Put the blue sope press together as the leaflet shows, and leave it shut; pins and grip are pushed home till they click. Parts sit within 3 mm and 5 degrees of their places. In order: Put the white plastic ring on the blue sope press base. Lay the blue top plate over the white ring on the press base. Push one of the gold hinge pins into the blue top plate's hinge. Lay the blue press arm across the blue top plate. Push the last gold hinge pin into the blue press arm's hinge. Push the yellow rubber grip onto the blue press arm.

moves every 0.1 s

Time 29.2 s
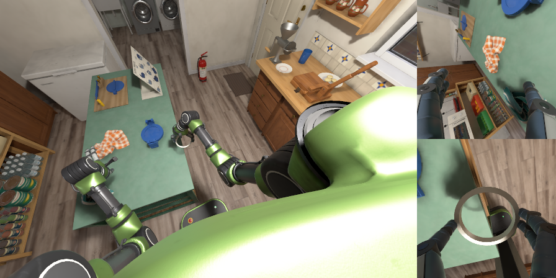C560 R460701362500600500599500511104t500439646i512562647m488561647e527651293 L365668313447557562537582456126t500575645i512426647m488426647e440656226

B500498502
B499491509
B499480518
B498469528
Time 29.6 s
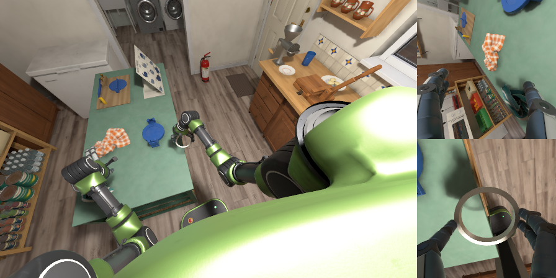C560 R461701362501600500599499511104t500439646i512562647m488561647e529651293 L366668314447558562538582457126t500575645i512426647m488426647e441656227

B498459537
B497450546
B498443553
B498437558
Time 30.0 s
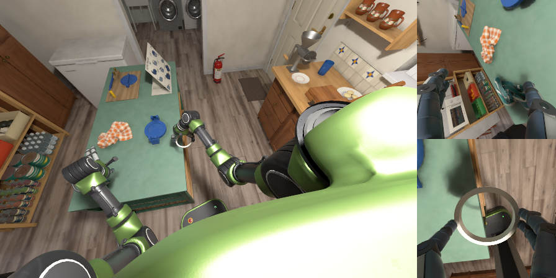C560 R460701362500600500599500511104t500439646i512562647m488561647e528651294 L366668313447557562537582456126t500575645i512426647m488426647e441656227

B498434562
B498431564
B499431565
B498432563
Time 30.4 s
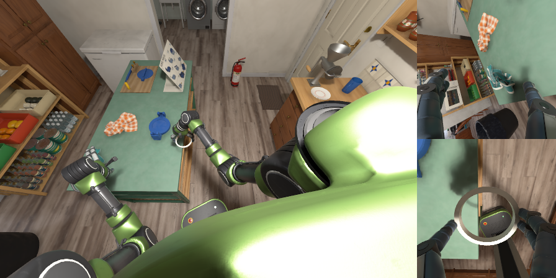C560 R460701362500600500599500511104t500439646i512562647m488561647e525651292 L365668313447557562537582456126t500575645i512426647m488426647e437656227

B498435560
B498439556
B498446551
B498454543
